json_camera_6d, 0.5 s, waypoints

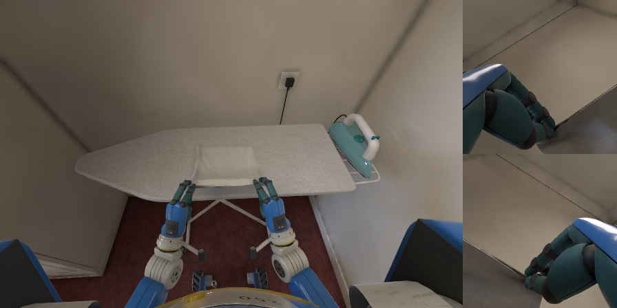R 77 82 526, -30 -69 65, -2 -68 -73, 0, tips 14 35 123, 21 45 124, 3 45 124. L -113 88 521, 21 -71 67, -1 68 73, 0, tips 11 -33 124, 20 -38 121, 5 -46 125. Base. Head -3 51. Camera 1492, 0 -63 -78
{"right": {"position": [0.077, 0.082, 0.526], "rotation": [-0.952, 0.236, -0.194, -0.020, -0.682, -0.731], "gripper": 0.000, "thumb": [0.014, 0.035, 0.123], "index": [0.021, 0.045, 0.124], "middle": [0.003, 0.045, 0.124]}, "left": {"position": [-0.113, 0.088, 0.521], "rotation": [0.977, 0.165, -0.134, -0.015, 0.683, 0.730], "gripper": 0.000, "thumb": [0.011, -0.033, 0.124], "index": [0.020, -0.038, 0.121], "middle": [0.005, -0.046, 0.125]}, "base": [0.000, 0.000, 0.000], "head": [-0.049, 0.887]}

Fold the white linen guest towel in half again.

{"right": {"position": [0.077, 0.055, 0.469], "rotation": [-0.952, 0.239, -0.190, -0.028, -0.688, -0.725], "gripper": 0.000, "thumb": [0.018, 0.061, 0.112], "index": [0.018, 0.027, 0.114], "middle": [0.005, 0.037, 0.119]}, "left": {"position": [-0.113, 0.061, 0.463], "rotation": [0.977, 0.163, -0.136, -0.015, 0.690, 0.724], "gripper": 0.000, "thumb": [0.018, -0.064, 0.111], "index": [0.019, -0.028, 0.115], "middle": [0.005, -0.037, 0.119]}, "base": [0.000, 0.000, 0.000], "head": [-0.049, 0.887]}
